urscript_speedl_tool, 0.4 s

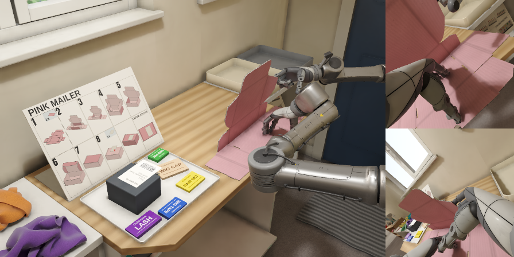R 347 628 1337, -59 26 -76, -79 0 61, 70, tips 9 -10 133, 17 105 136, 6 47 80, -11 43 71. L 336 771 1205, 2 100 -3, 67 -4 -74, 104, tips 9 10 133, 25 -112 135, 7 -113 135, -11 -114 132. Base. Camera 1591, 0 52 85, 100 0 0

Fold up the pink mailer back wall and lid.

speedl(in_tool([-0.013, -0.036, 0.000, 0.00, 0.00, 0.00]), a=5) # right
rq_move(87) # right
set_thumb([0.000, 0.000, 0.000]) # right
set_index([0.000, 0.000, 0.000]) # right
set_middle([0.000, 0.000, 0.000]) # right
set_ring([0.000, 0.000, 0.000]) # right
speedl(in_tool([0.000, 0.000, 0.000, 0.00, 0.00, 0.00]), a=5) # left
rq_move(30) # left
set_thumb([0.000, 0.000, 0.000]) # left
set_index([0.000, 0.000, 0.000]) # left
set_middle([0.000, 0.000, 0.000]) # left
set_ring([0.000, 0.000, 0.000]) # left
set_base([0.000, 0.000, 0.000])
